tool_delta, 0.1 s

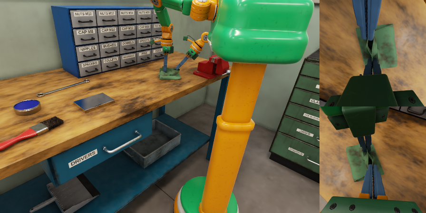R 121 363 1158, -60 79 6, 26 12 96, 2. L 46 374 1151, -1 100 -6, 4 -6 -100, 3. Camera 1293, 2 48 88, 100 -4 0

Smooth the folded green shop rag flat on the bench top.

R500499499500500500498 L500501499499500500497
